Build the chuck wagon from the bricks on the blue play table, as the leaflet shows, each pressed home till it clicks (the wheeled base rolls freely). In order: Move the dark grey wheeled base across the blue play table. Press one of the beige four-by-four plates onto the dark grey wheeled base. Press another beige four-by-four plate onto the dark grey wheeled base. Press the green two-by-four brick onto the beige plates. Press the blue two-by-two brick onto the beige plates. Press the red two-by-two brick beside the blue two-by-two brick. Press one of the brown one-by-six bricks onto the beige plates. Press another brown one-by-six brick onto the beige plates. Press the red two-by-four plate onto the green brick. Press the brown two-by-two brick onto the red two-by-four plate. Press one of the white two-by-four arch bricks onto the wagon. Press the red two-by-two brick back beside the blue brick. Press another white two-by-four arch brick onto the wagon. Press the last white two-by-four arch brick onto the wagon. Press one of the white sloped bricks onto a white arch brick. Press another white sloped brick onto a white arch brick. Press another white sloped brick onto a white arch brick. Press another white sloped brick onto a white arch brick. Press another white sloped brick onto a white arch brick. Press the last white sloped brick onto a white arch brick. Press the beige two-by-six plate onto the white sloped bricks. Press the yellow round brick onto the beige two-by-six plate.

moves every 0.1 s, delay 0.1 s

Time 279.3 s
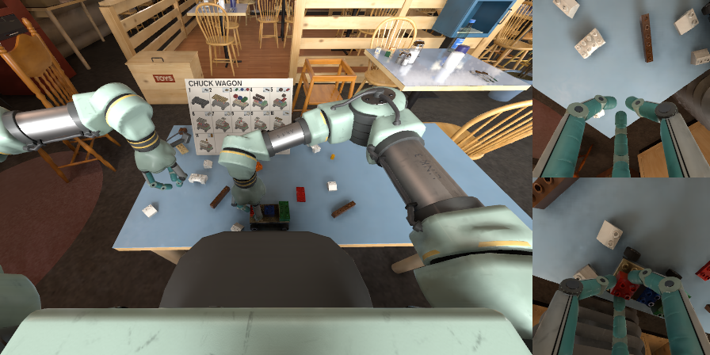C552 R490625317507600498600493498025t500484643i520508645m478509645e553548326 L430605330501600500597499477016t500516646i514492646m487492647e373542290 E500552

hold
hold
Ri487499495
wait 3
R500499499
Rm513499495
R500500499
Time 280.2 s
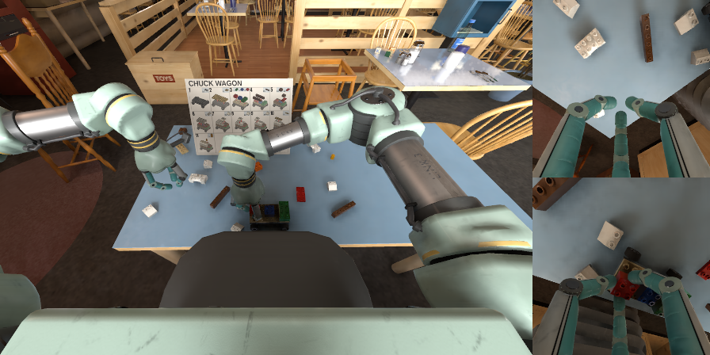C552 R489624317507600498600493497025t500484643i520508645m478509645e552548326 L430605330501600500597499477016t500516646i514492646m487492647e373542290 E500552

R500501499
hold
hold
Rm513498495
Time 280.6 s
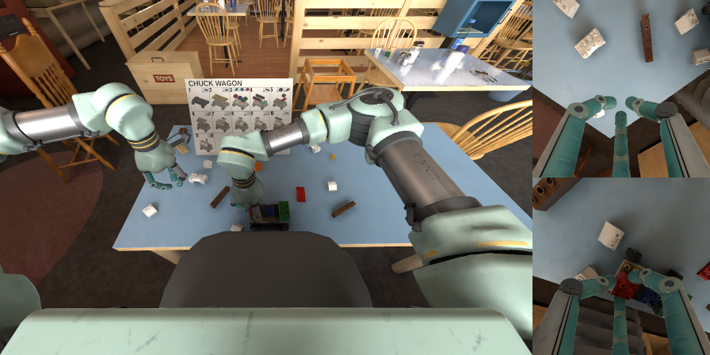C552 R489625317507600498600493497025t500484643i520508645m478510645e552548326 L430605330501600500597499477016t500516646i514492646m487492647e373542290 E500552

R501500499
hold
hold
R501501499
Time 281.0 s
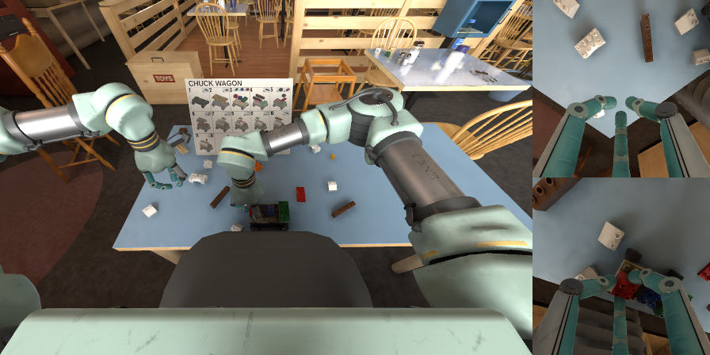C552 R489625317507600498600493497025t500484643i520508645m478510645e552548326 L430605330501600500597499477016t500516646i514492646m487492647e373542290 E500552

Ri487499496
Rm513498496
hold
R501499499
hold
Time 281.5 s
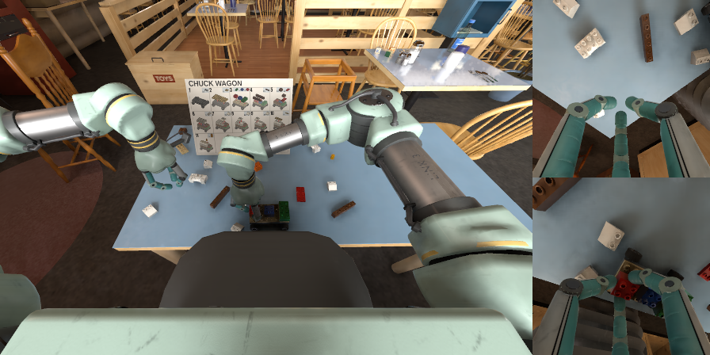C552 R489625317507600498600493497025t500484643i520508645m478510645e552549326 L430605330501600500597499477016t500516646i514492646m487492647e373542290 E500552

Rt500501499
Ri487499495
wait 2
R501500499t500503499i484498494m516496494
R501501499t500508496i478494489m522492489
R501502499t500509496i477494489m523492489
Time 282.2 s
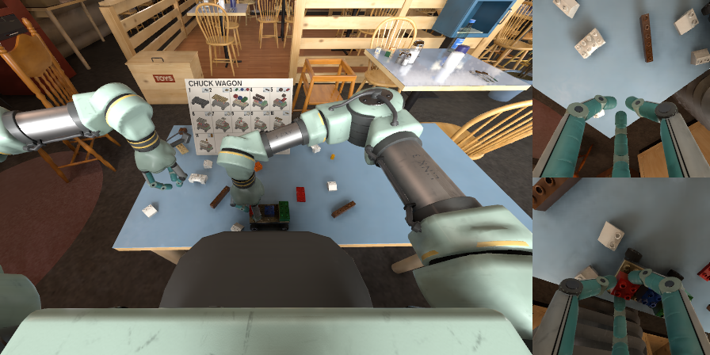C552 R489625317507600498600493497025t500485643i520508645m478510645e552548326 L430605330501600500597499477016t500516646i514492646m487492647e373542290 E500552

R501503499t500508496
R501504499i477494489m523492489
R501505499
R501506499
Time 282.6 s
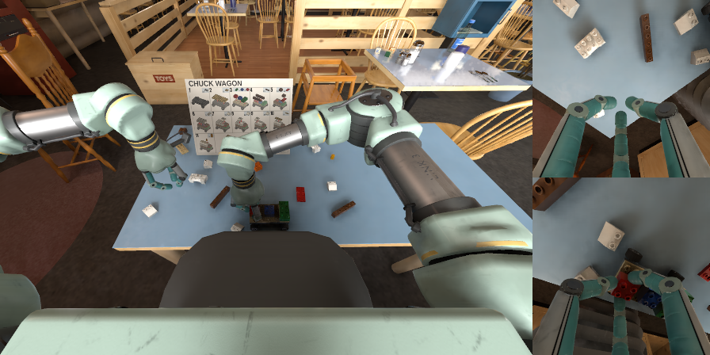C552 R489626318507600498600493497023t500486642i520508645m479510645e552549326 L430605330501600500597499477016t500516646i514492646m487492647e372542290 E500552

R501506499
R501506499
R501506499
R502507499
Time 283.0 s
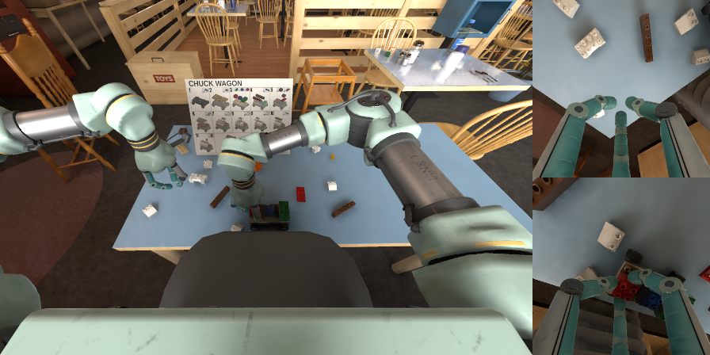C552 R489626318507600498600492497023t500486642i520508644m479509645e551549326 L430605330501600500597499477016t500516646i514492646m487492647e373542290 E500552

R502508499
hold
Ri479491489m522490489
hold
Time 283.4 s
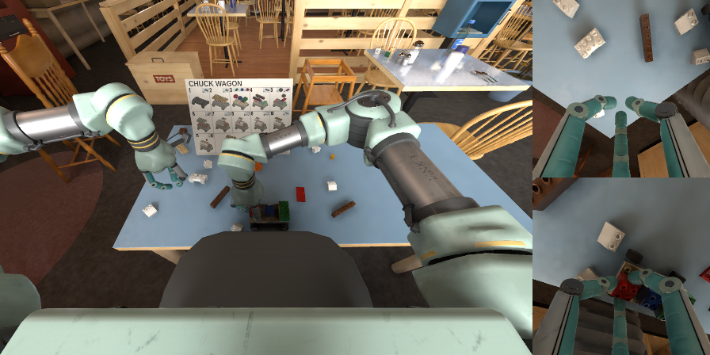C552 R489627318507600498600493497023t500486642i520508644m479509645e551549326 L430605330501600500597499477016t500516646i514492646m487492647e373542290 E500552

hold
hold
R501505499
R501503500
R501501500
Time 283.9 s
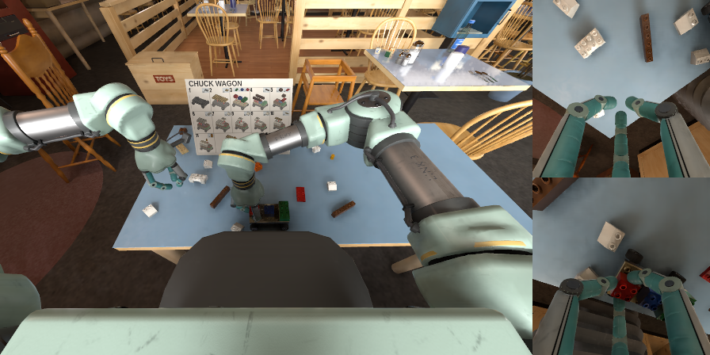C552 R489627318507600498600493497023t500486642i520507644m479509644e551550326 L430605330501600500597499477016t500516646i514492646m487492647e373542290 E500552

R501500500
R501500500
hold
R501500500
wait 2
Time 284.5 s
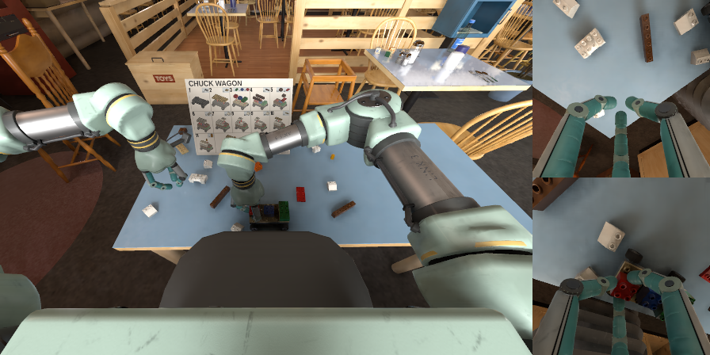C552 R489626318507600497600492497023t500485642i520507644m478508645e551549326 L430605330501600500597499477016t500516646i514492646m487492647e373542290 E500552

R501499499
hold
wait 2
R501499499
hold
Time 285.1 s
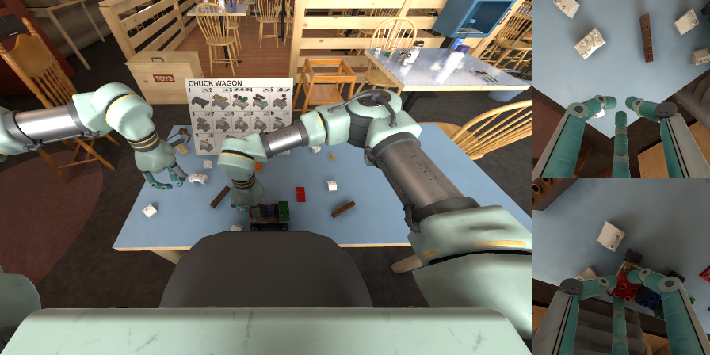C552 R489626317507600498600493497023t500485642i520507644m478508645e552549326 L430605330501600500597499477016t500516646i514492646m487492647e373542290 E500552

hold
hold
Rt500505497i485495493m516494493
Rt500502499i495498498m505498498
Rt500499500i501500500m499500500
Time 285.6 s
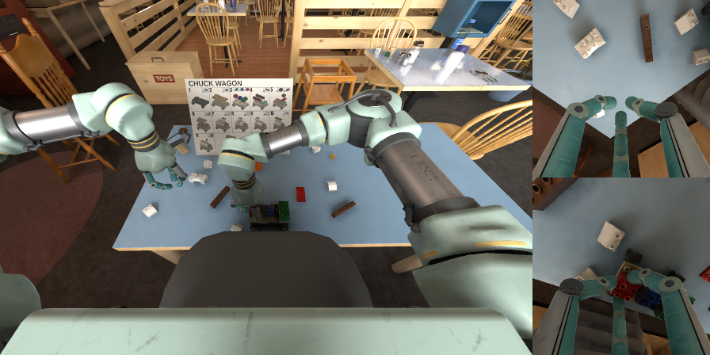C552 R489626317507600498600493497023t500485642i520507644m478508645e552549326 L430605330501600500597499477016t500516646i514492646m487492647e373542290 E500552

Rt500498500i502501500m498501500
Rt500497500i502502500m498502500
Rt500494501i503503500m497502500
Rt500486503i508508501m492507501
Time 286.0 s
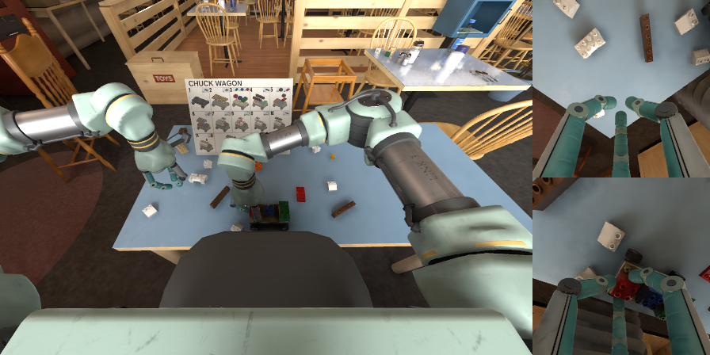C552 R489626317507600498600493497029t500483642i523508644m476510645e552549326 L430605330501600500597499477016t500516646i514492646m487492647e373542290 E500552

Rt500486503i507508502m494506501
Rt500489503i507508502m496505501
Ri503504501
Rt500497501m499502501
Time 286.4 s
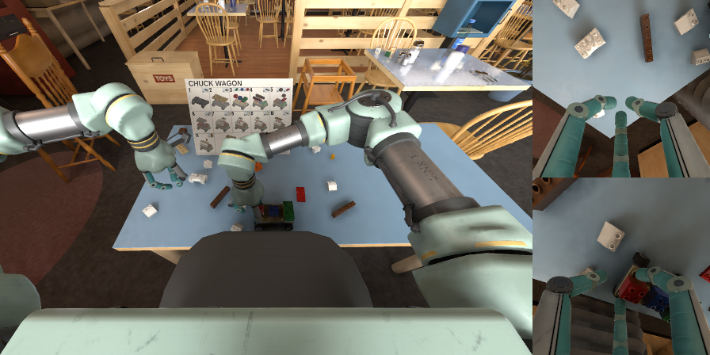C552 R489626317507600498600493497051t500468646i530516646m470516646e552549326 L430605330501600500597499477016t500516646i514492646m487492647e373542290 E500552

hold
Rm500501500
Rt500499500
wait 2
R500492499
R501484500
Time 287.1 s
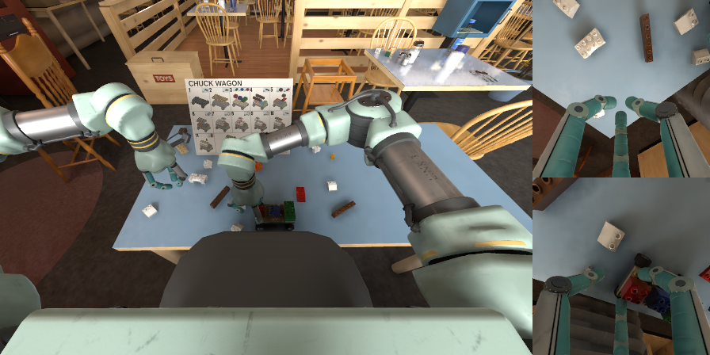C552 R489626317507600498600493497055t500464647i531518646m469518646e552549326 L430605330501600500597499477016t500516646i514492646m487492647e373542290 E500552

R505474500500501500500
R512470500500503500500
R527473500501508500500
R540481501501514501500
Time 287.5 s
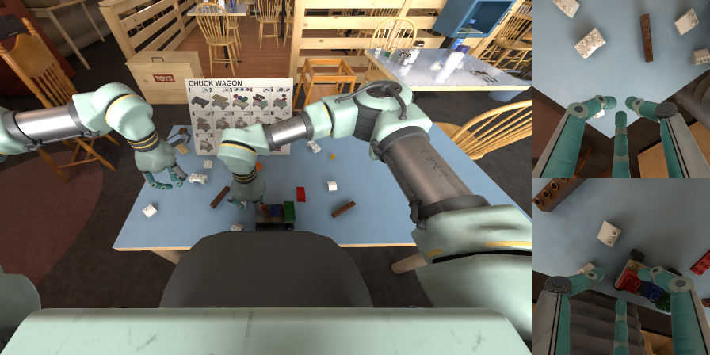C552 R490619318507600498600493496055t500464647i531518646m469518646e553545325 L430605330501600500597499477016t500516646i514492646m487492647e373542290 E500552

R551489501501518501500
R556494502501521501500
R558497502501521501500
R558499502501522501500
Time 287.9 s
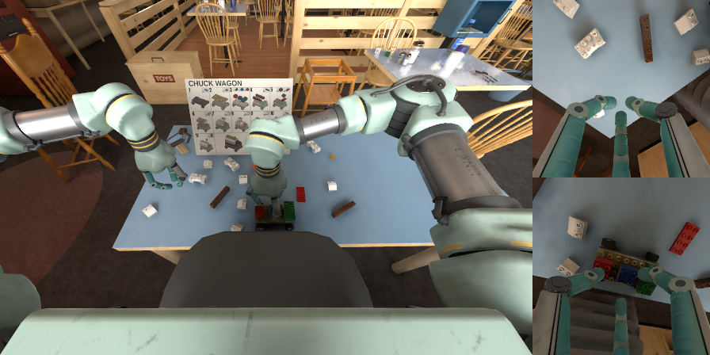C552 R505616318506600498597494477055t500464647i531518646m469518646e568542324 L430605330501600500597499477016t500516646i514492646m487492647e372542290 E500552

R557500503501521501500
R555501503501522501500
R555501504501522501500
R556501503502522500500
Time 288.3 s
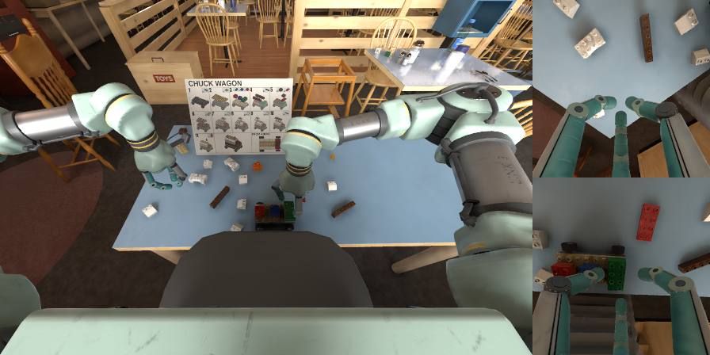C552 R523616319504600498589496455055t500464647i531518646m469518646e587543319 L430605330501600500597499477016t500516646i514492646m487492647e372542290 E500552

R557501503502521500500
R558501502501521500500
R558501503501521501500
R558502503501522501500
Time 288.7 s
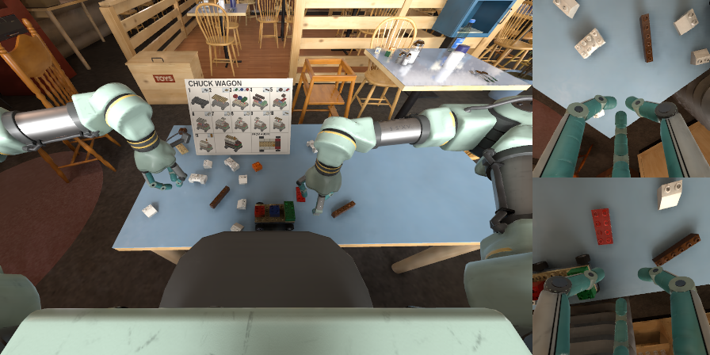C552 R540617321503600499576497435055t500464647i531518646m469518646e604544310 L430605330501600500597499477016t500516646i514492646m487492647e372542290 E500552

R558502503501522501500
R557503503501521501500
R552507503502519501500
R543513502502516500500
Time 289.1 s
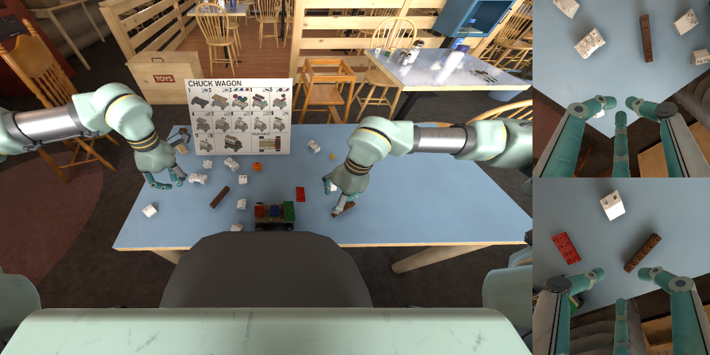C552 R558618322501600499559499419055t500464647i531518646m469518646e619546297 L430605330501600500597499477016t500516646i514492646m487492647e372542290 E500552

R528518500501511500500
R514520499
R505515499
hold
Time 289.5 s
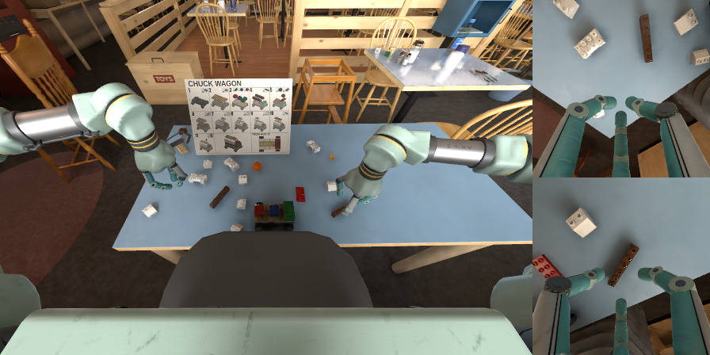C552 R566623322500600500549500413055t500464647i531518646m469518646e626549289 L430605330500600500597499477016t500516646i514492646m487492647e372542290 E500552

hold
hold
hold
hold
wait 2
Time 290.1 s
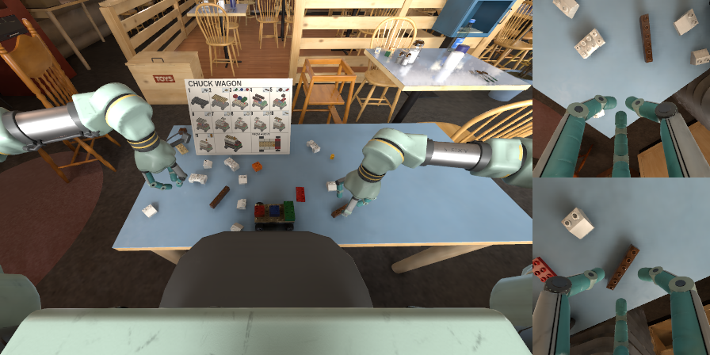C552 R567625322500600500549500413055t500464647i531518646m469518646e626550289 L430605330500600500597499477016t500516646i514492646m487492647e372542290 E500552

R499499499
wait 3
R499503498
R499508497
R499513497
R499515497500501500500
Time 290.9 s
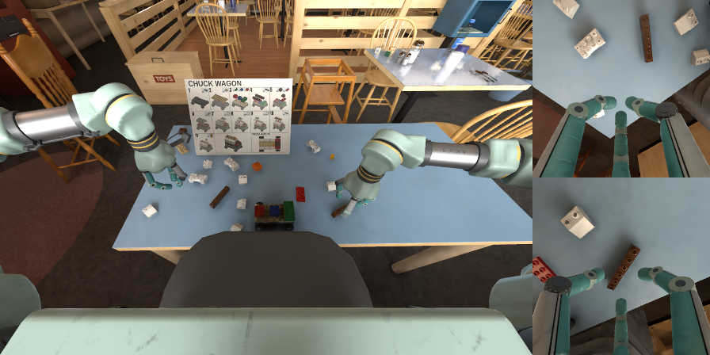C552 R566626322500600500549500413055t500464647i531518646m469518646e626551289 L430605330500600500597499477016t500516646i514492646m487492647e372542290 E500552

R499515498
R499515498
R500515498
R500514498
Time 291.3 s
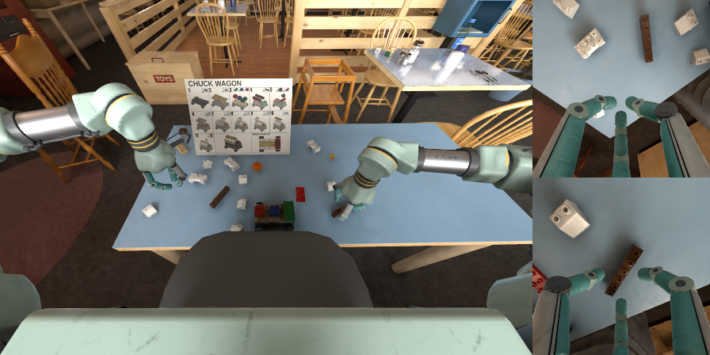C552 R566631321501600500548500412055t500464647i531518646m469518646e626554290 L430605330500600500597499477016t500516646i514492646m487492647e372542290 E500552

hold
R500505499
R500501499
hold
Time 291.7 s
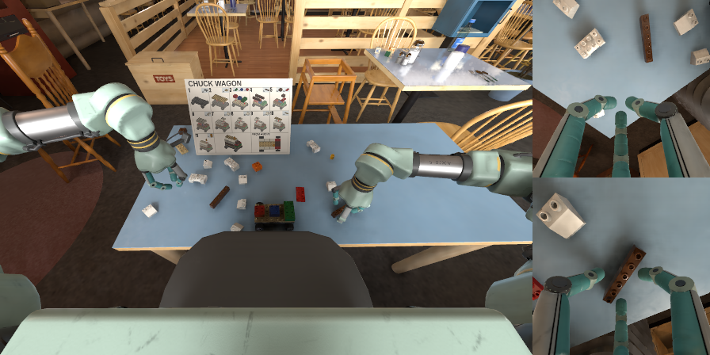C552 R566635321500600500548500412055t500464647i531518646m469518646e625556290 L430605330500600500597499477016t500516646i514492646m487492647e372542290 E500552

hold
hold
R501498500
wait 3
Rt500504500i497498500m503498500
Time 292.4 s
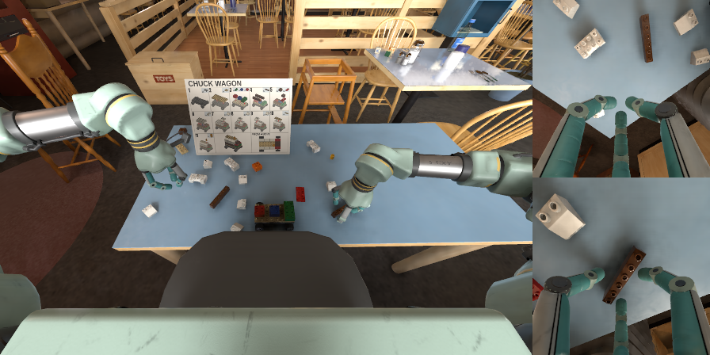C552 R566635321500600500548500412055t500464647i531518646m469518646e625556290 L430605330500600500597499477016t500516646i514492646m487492647e372542290 E500552

Rt500512500i490494500m510494500
Rt500512500m510494500
Rt500512500i490494500m510494500
Rt500512500i490494500m511494500
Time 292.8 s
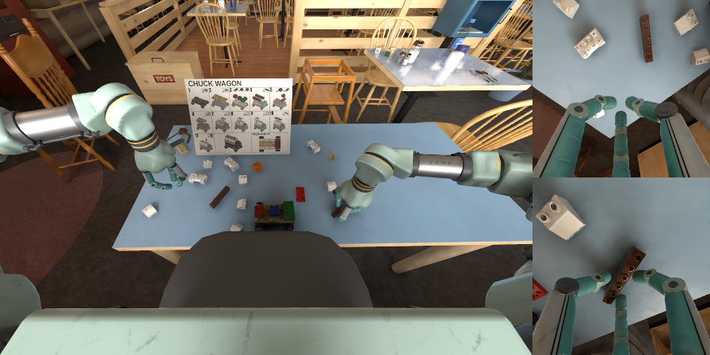C552 R566635321500600500548500412034t500476647i522513646m478513647e625556290 L430605330500600500597499477016t500516646i514492646m487492647e372542290 E500552

Rt500505500i490494500m510495500
Rt500500499i495497500m501500500
Rt500502499m501498499
Rt500508497i497497497m504496497
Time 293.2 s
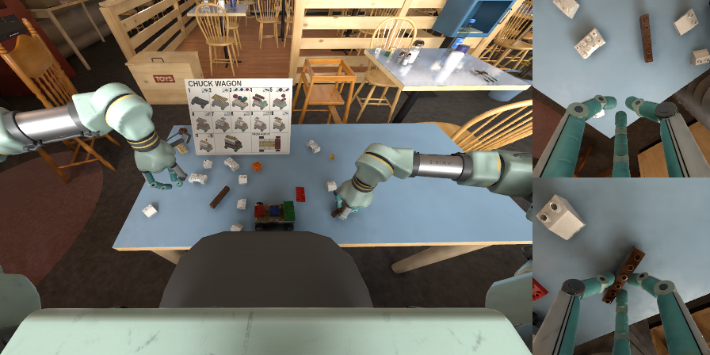C552 R566635321500600500548500412021t500480647i515509647m485510647e626556290 L430605330500600500597499477016t500516646i514492646m487492647e372542290 E500552

Rt500510497i494496496m508494496
Ri495495497
R500499499m505494498
Rt500507497i498495498m502494498
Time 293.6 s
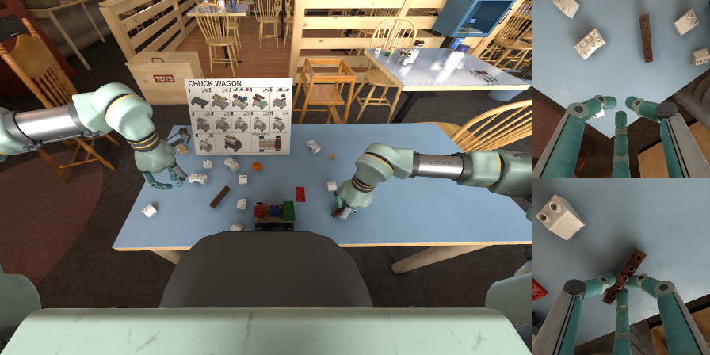C552 R566635321500600500548500412015t500483647i512509646m489509645e625556290 L430605330500600500597499477016t500516646i514492646m487492647e372542290 E500552

hold
hold
R500492499i499494499m501494499
R500483499
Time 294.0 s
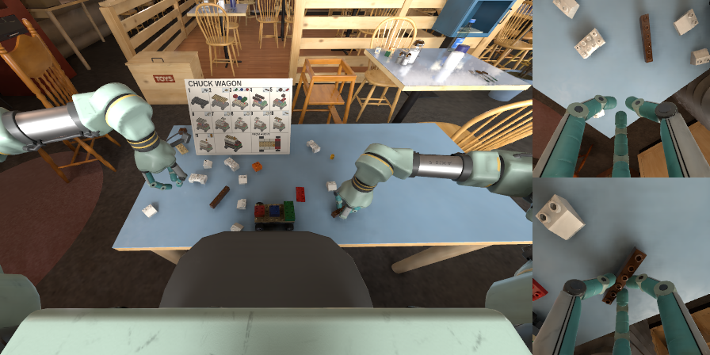C552 R566635321500600500548500412015t500482647i512509645m489509646e625556290 L430605330500600500597499477016t500516646i514492646m487492647e372542290 E500552

R500470499500502500500
R499459499500504500500
R493453498500507500500
R484452497500509500500i500494498m500494498
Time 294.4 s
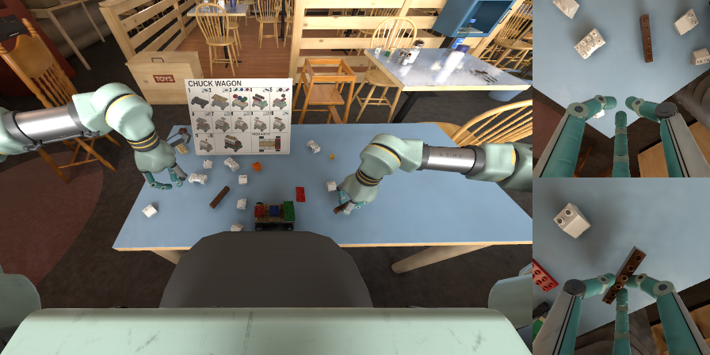C552 R566626321500600500546500411015t500482647i512508646m489508646e626552289 L430605330500600500597499477016t500516646i514492646m487492647e372542290 E500552

R469463495500510500500
R455477491500510500500
R446490489500511500500
R441496487500511500500e456503543
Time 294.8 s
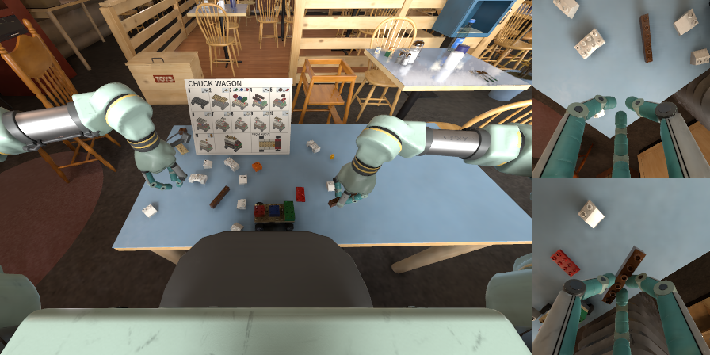C552 R556615320500600500536500407015t500482647i512508645m489508646e623547294 L430605330500600500597500477016t500516646i514492646m487492647e372542290 E500552

R440499487500511500500
R440499487500511500500
R440500487500511500500
R440500487500511501500
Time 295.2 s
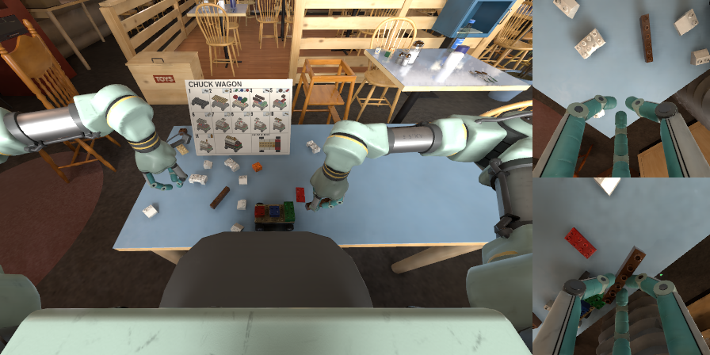C552 R538616316501600500525500403015t500482647i512508645m489508646e609549307 L430606330500600500597499477016t500516646i514492646m487492647e372543290 E500552

R441500488500510501500
R441500488500510501500
R442499488500510501500
R442499488500511500500
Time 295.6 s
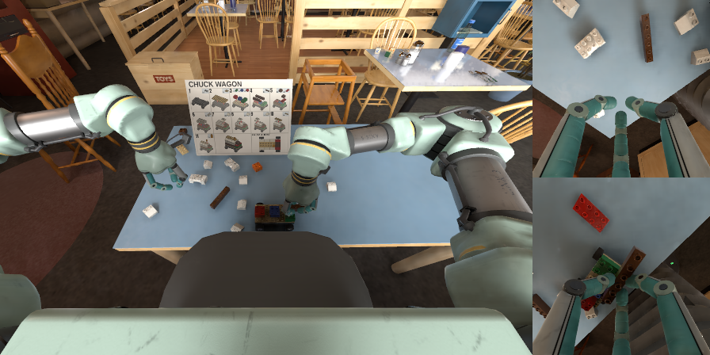C552 R519616313501600500514500401015t500482647i512508645m489508646e591553317 L430606330500600500597499477016t500516646i514492646m487492647e372543290 E500552

R446503488500510500500t500509496i500495499
R453508489500509500500
R468515492
R483518496
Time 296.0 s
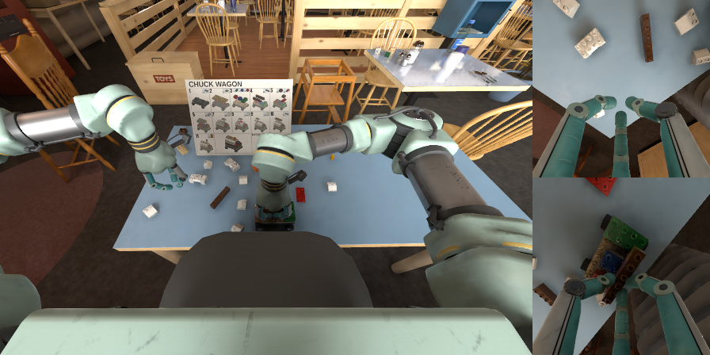C552 R503618310501600500503500400015t500482647i512508645m488508646e573556323 L430606330501600500597499477016t500516646i514492646m487492647e372543290 E500552

R494514498
R499508499
hold
hold
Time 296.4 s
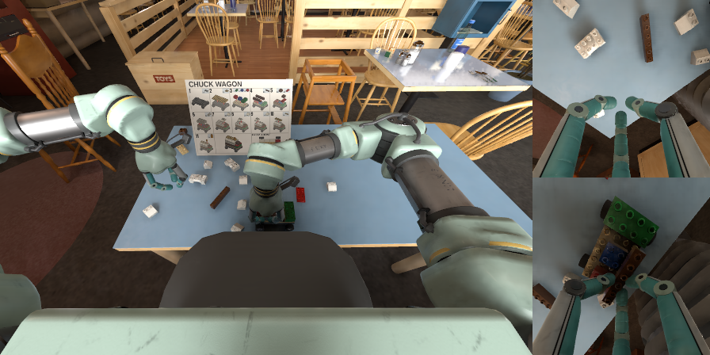C552 R500622309501600500502500400015t500482647i512508645m488508646e568560324 L430606330500600500597499477016t500516646i514492646m487492647e372543290 E500552

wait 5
R502499499
hold
hold
hold
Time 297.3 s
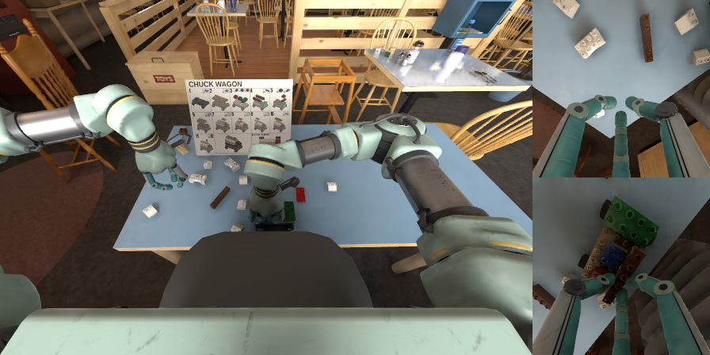C552 R500622309501600500502500400015t500482647i512508645m488508646e568560324 L430606330501600500597499477016t500516646i514492646m487492647e372543290 E500552

hold
R502499499501501500500
R503500499502501501500
hold
R503501499502500501500
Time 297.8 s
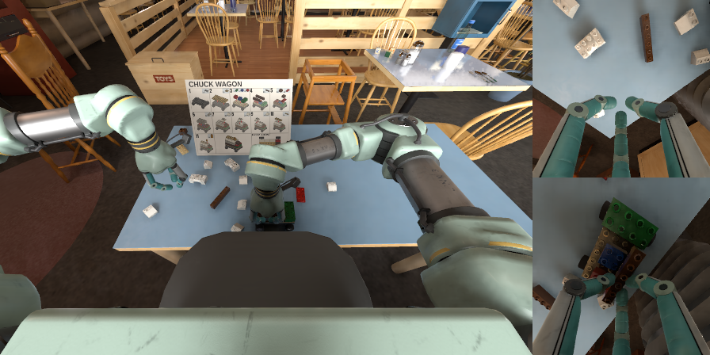C552 R500623309500600501501501400015t500482647i512508645m488508646e568560324 L430606330501600500597499477016t500516646i514492646m487492647e372543290 E500552

hold
hold
hold
hold
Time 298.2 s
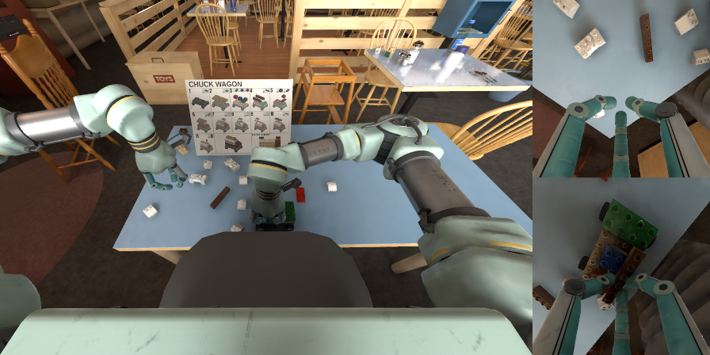C552 R501623309500600502501502400015t500482647i512508645m488508646e569561323 L430606330501600500597499477016t500516646i514492646m487492647e372543290 E500552

hold
hold
hold
R501500499
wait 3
R501500499
hold
hold
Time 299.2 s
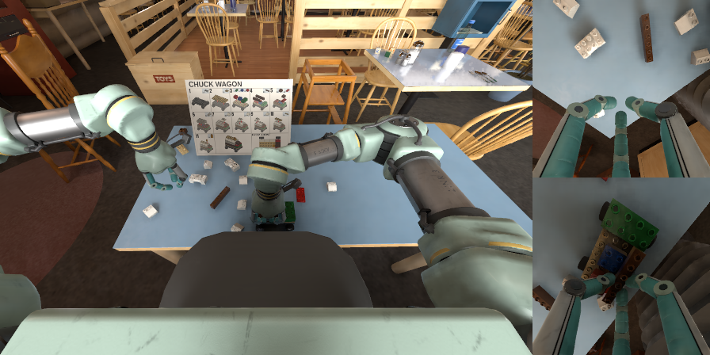C552 R501623309500600502501502400015t500482647i512508645m488508646e569561323 L430606330501600500597499477016t500516646i514492646m487492647e372543290 E500552

hold
R501500499
hold
R501501499
hold
